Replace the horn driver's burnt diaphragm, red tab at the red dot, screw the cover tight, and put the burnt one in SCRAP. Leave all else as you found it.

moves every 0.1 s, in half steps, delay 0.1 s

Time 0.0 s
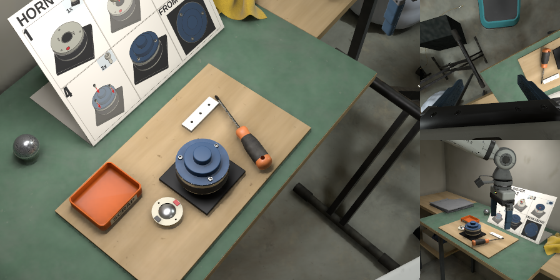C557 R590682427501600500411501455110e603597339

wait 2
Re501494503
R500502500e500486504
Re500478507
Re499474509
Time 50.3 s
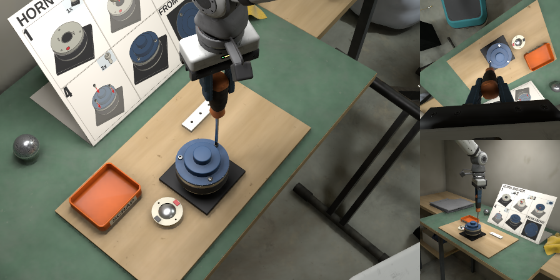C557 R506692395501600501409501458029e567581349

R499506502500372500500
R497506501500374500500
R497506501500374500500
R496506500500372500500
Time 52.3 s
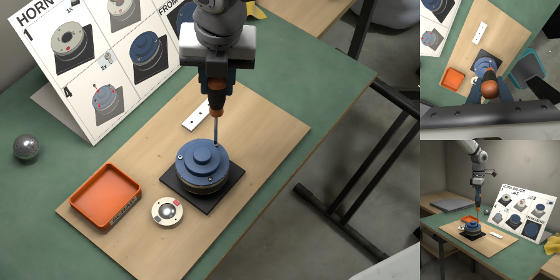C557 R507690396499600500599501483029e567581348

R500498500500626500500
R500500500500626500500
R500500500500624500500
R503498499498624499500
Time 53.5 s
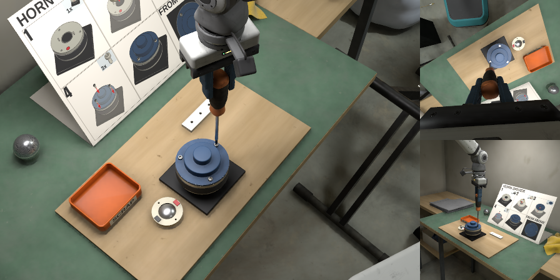C557 R506690395501600500407501464029e567580348

R501500498500626500500
R499500497500626500500
R498500499500626500500
R497502501500616500500
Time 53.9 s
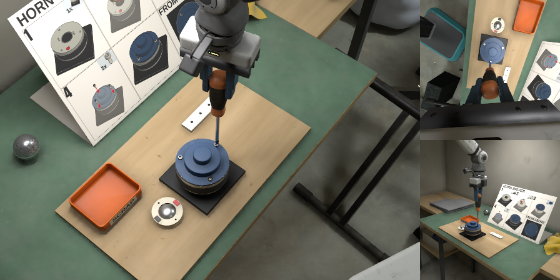C557 R506690395501600499408501539029e567580348

R499504502500576500500
R500506500500532500500
R501508498
R501508498
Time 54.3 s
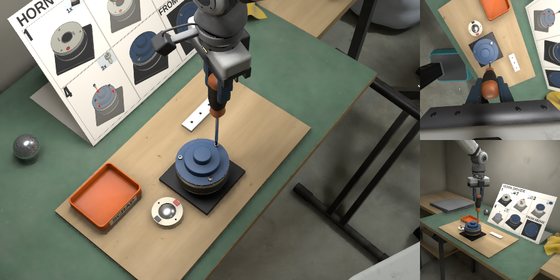C557 R505691396500600499451501587029e567581349

R501506498500500500500
R500506500
hold
hold
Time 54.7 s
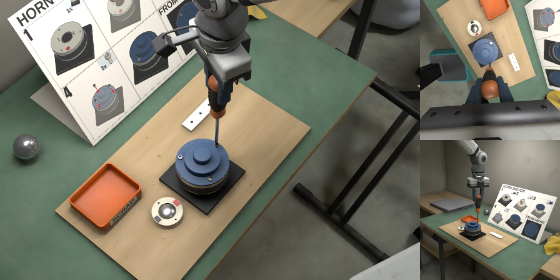C557 R505692396500600500452500587029e567581349

R500506500500452500500
R502506501500404500500
R502506501500376500500
R500506500500374500500
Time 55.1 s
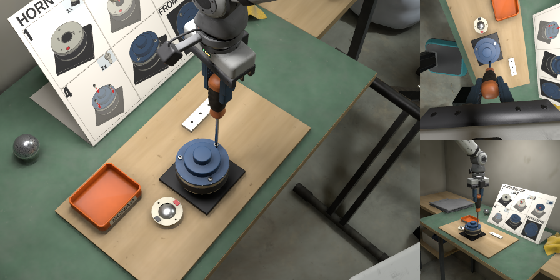C557 R505692396500600500428500569029e567581349

R500506500500372500500
R500506500500372500500
R499506502500372500500
R499506502500372500500
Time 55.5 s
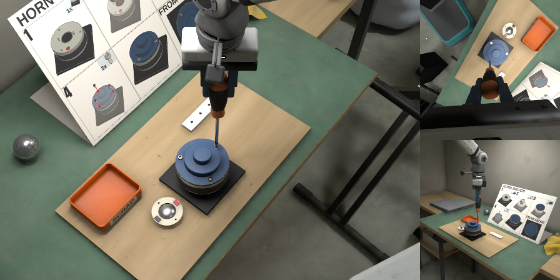C557 R506692395501600500400501501029e567581349

R497506501500372500500
R499506502500372500500
R499504502500372500500
R499504502499372502500
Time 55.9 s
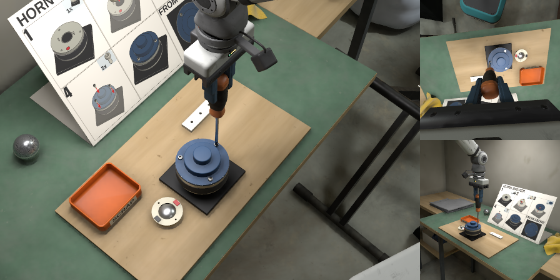C557 R506692394501600501444501417029e567581349

R497504501500372500500
R498506499500372500500
R498506499500372500500
R498506499499372502500
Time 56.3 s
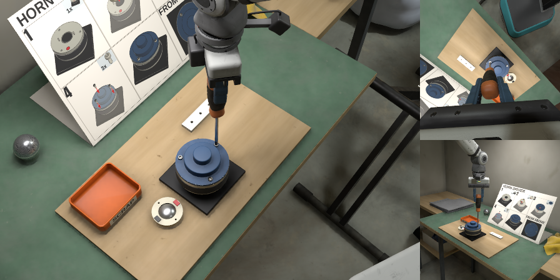C557 R507692395500600501527501404029e567581349

R498506499497374501500
R498506499498374499500
R499506497500372500500
R499506497499372502500
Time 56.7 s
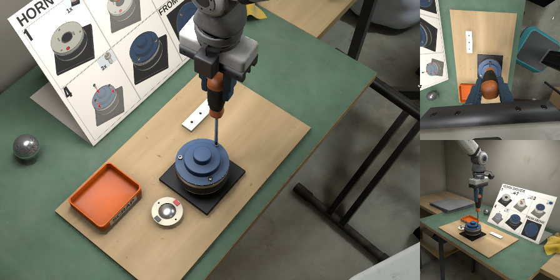C557 R507692396500600501591500458029e566581349

R501506498497372501500
R499504497498380499500
R499496497498418499500
R499490497500470500500
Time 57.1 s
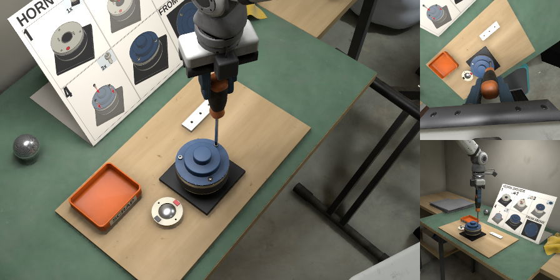C557 R507692396499600500591500541029e567581349

R500488500499538502500
R500494500499588502500
R501498503498614499500
R499500502498618499500
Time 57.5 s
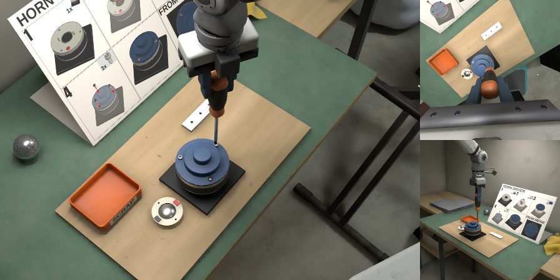C557 R507690396499600500596501528029e567580348

R500498500500618500500
R500500500500618500500
R502502501500618500500
R501504503500612500500
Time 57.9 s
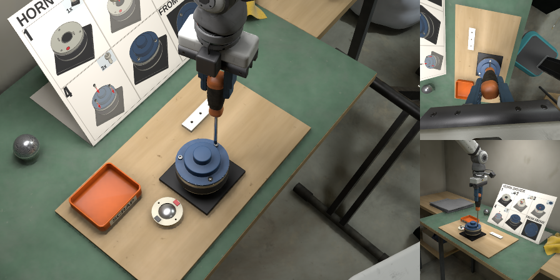C557 R507690395499600500586501449029e567581348

R502504501501574498500
R501504498
R499508497500506500500
R501508498
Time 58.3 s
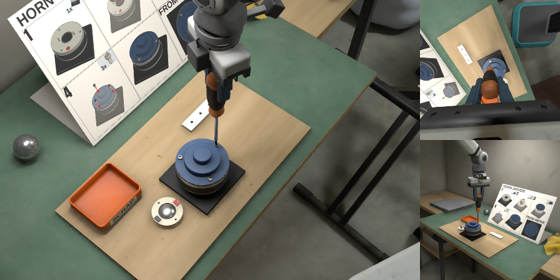C557 R507691395500600501549501413029e567581349

R501506498
hold
hold
R500506500498460499500
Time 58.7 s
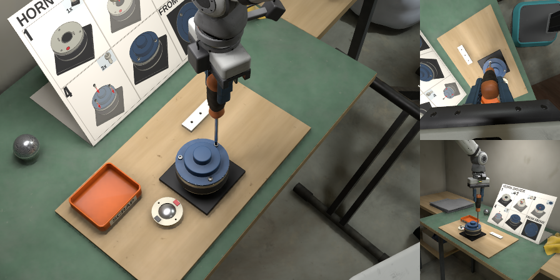C557 R507692395500600501548501412029e567581349

R500506500498422499500
R500506500500400500500
R500504500499404502500
R500496500500436500500
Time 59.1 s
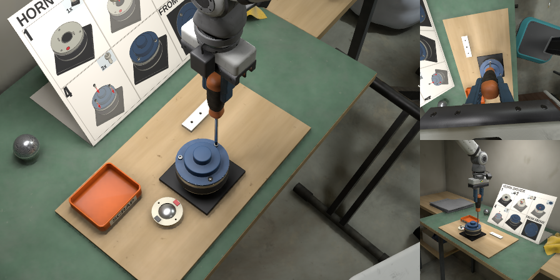C557 R507692395500600501579501439029e566581349

R501486498498478499500
R502476497500538500500
R505472496500586500500
R508472495500612500500
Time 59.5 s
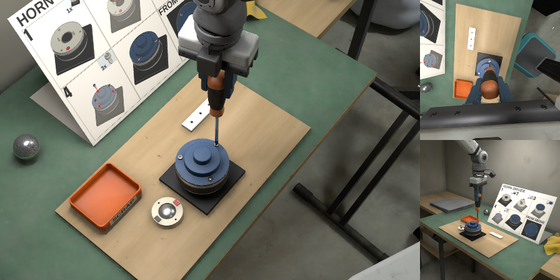C557 R507689395500600500589500454029e568580348

R510474495500616500500
R514482490500618500500
R517492485500618500500
R516498479500618500500
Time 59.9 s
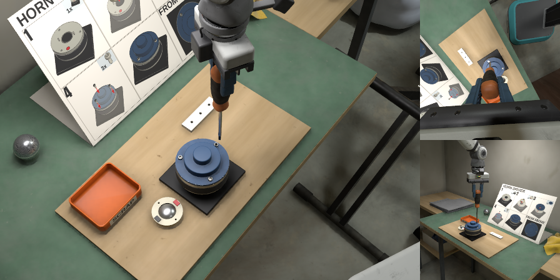C557 R508685394500600501540501408029e571578346

R514500478500616500500
R513498473500618500500
R508498469500618500500
R502498468500618500500
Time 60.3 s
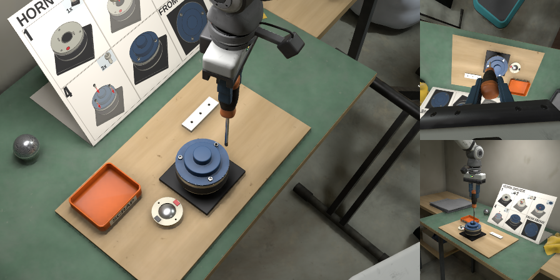C557 R511684389500600501452501413029e574576343

R497498467500616500500
R493500467499618502500
R488500471499618502500
R483500475500618500500
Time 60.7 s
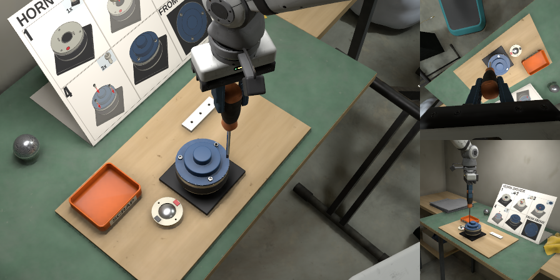C557 R510684383501600500403501475029e575575340

R483502479498618499500
R480502483500618500500
R481502485499618502500
R483502489500618500500
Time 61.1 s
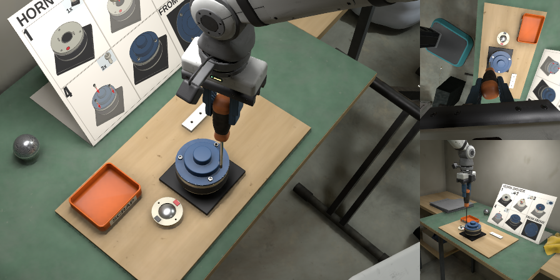C557 R506685379501600499416501553029e573575339

R485502493500618500500
R489500495500616500500
R492500497502610501500
R497500498500572500500
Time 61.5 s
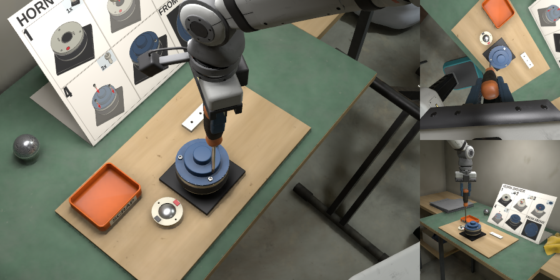C557 R504685378500600499481501598029e571576339

R498500499500530500500
R500500500500506500500
hold
hold
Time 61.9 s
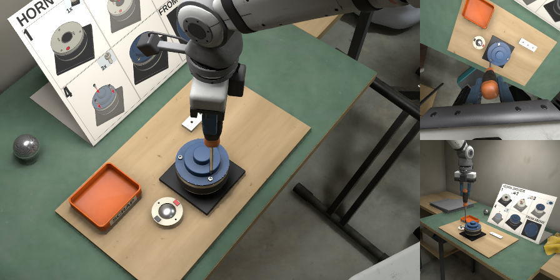C557 R503685378500600499513501599029e571576339

R501506503500470500500
R500514504500438500500
R500520504500422500500
R499520502500422500500
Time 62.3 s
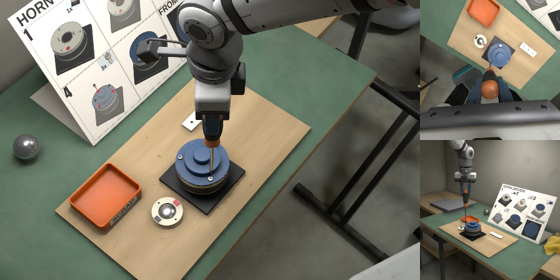C557 R503687378500600499493501600029e570577339

R500518500500422500500
R502514501500424500500
R502510501500440500500
R502508501500462500500
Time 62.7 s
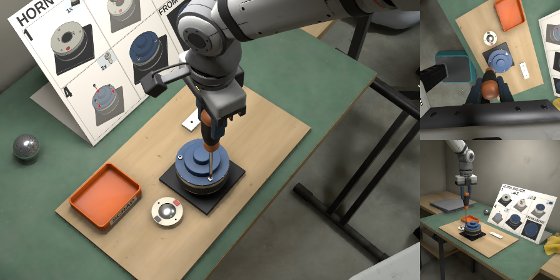C557 R503691378500600499443501582029e568578340

R500508500500482500500
R500506500
R500508500
R500508500
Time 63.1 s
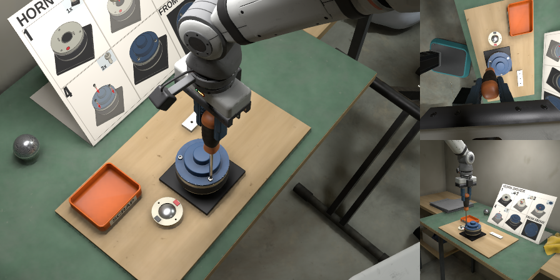C557 R503692378500600499429501571029e568578341

R500508500
hold
hold
R502506501500454500500
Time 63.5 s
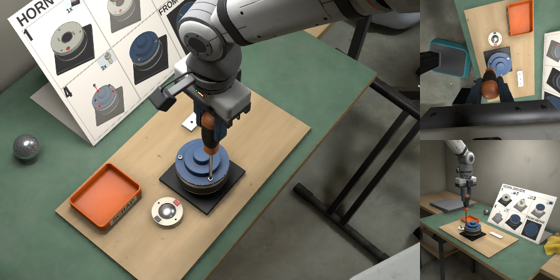C557 R503693378500600499429501571029e567578341

R502506501500406500500
R502506501500380500500
R500504500501378498500
R500504500501378498500
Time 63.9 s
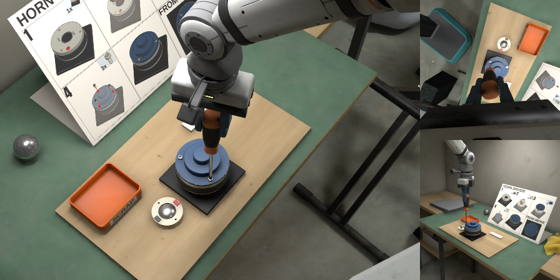C557 R503693378500600499402500518029e568578341

R501506503500378500500
R501506503500378500500
R501506503500376500500
R500504500503376499500
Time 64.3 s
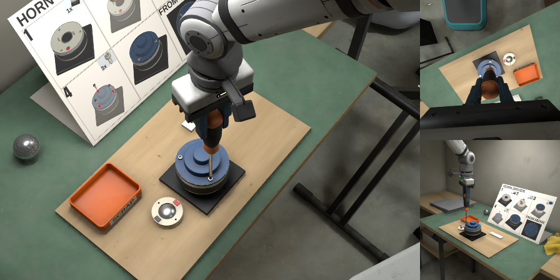C557 R503692377500600500421500439029e568578341

R500504500502378501500
R499504502502378501500
R499504502500378500500
R497504501501378498500
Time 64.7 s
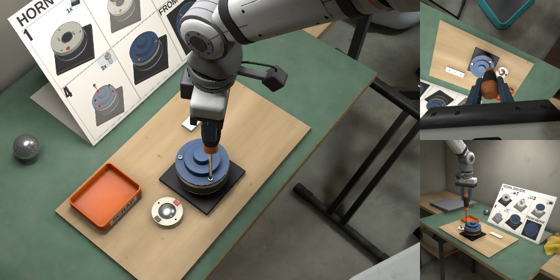C557 R504692377500600500483500401029e568578341

R497504501502378501500
R500504500502376501500
R499504502500376500500
R497504501500378500500
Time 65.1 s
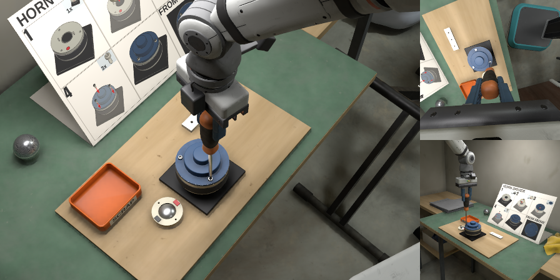C557 R505692378499600500570501429029e567578341

R498504499500378500500
R501504498502378501500
R501504498502378501500
R498504499500378500500
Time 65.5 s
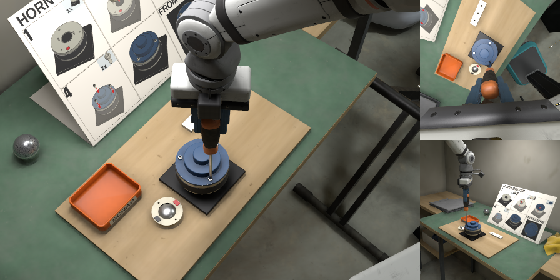C557 R504692378499600500600501504029e567578341

R498504499500384500500
R500496500500422500500
R500488500502472501500
R499488502500542500500
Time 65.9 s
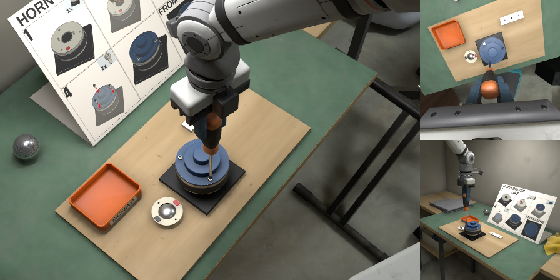C557 R504692379500600499577501564029e567578341

R500492500500594500500
R502498501500622500500
R502500501500624500500
R502500501500624500500
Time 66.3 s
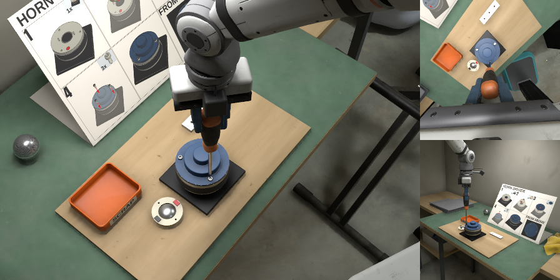C557 R504691379499600500600501507029e568578341

R502500501500626500500
R502500501500626500500
R500498500500626500500
R500498500500626500500
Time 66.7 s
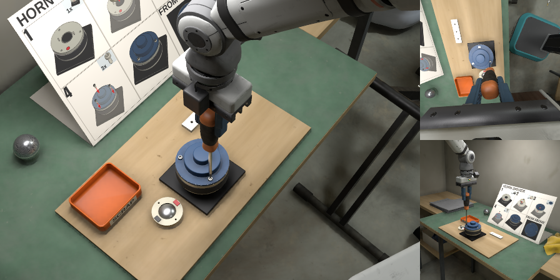C557 R504691378499600501570501428029e568578341

R500498500500626500500
R503500499500624500500
R503500499500624500500
R501500498500626500500
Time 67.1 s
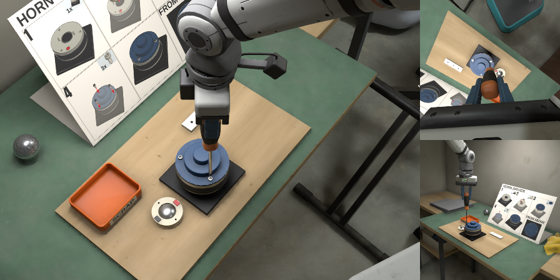C557 R504691377500600501501501400029e568578341

R500498500500626500500
R501500498500626500500
R501500498499626502500
R501500498499626502500
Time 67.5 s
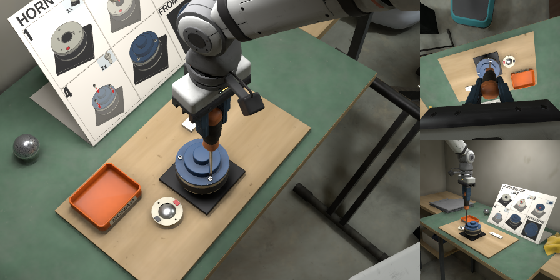C557 R503691377501600501418501443029e568578341

R500498500500626500500
R499500497500626500500
R499500497500626500500
R499502497500626500500
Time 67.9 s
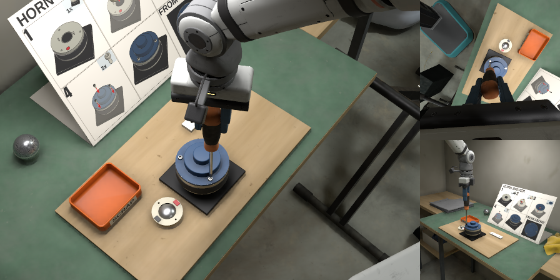C557 R503691378501600500404501526029e568578340

R500502500500618500500
R497504501500576500500
R500504500500532500500
R500506500
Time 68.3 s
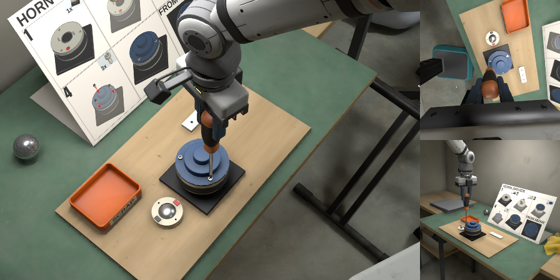C557 R503692378500600499440501580029e568578341

R502508501
hold
R500504500
hold
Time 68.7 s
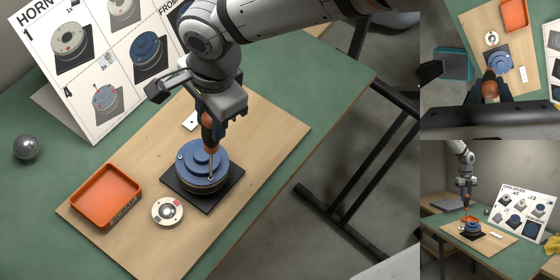C557 R503692378500600499441501581029e567578341

hold
hold
R502504501500452500500
R502504501500404500500
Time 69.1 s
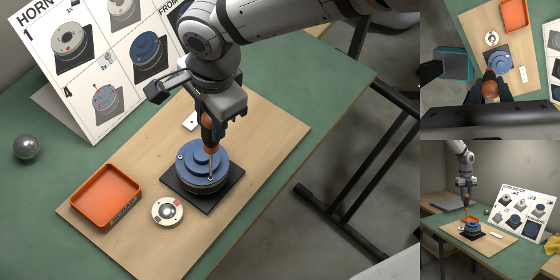C557 R503692378500600499440501580029e567578341

R502504501500376500500
R502504501502374501500
R502504501502372501500
R502504501500372500500
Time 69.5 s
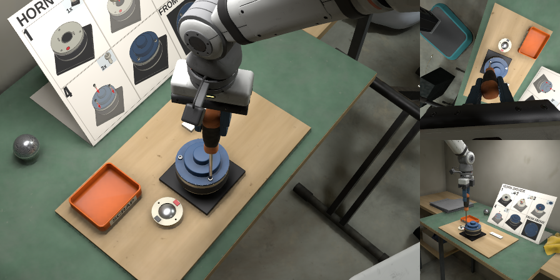C557 R503692378500600499402500521029e568578341

R501504503501372498500
R499504502501372498500
R499504502503372499500
R499504502502372501500
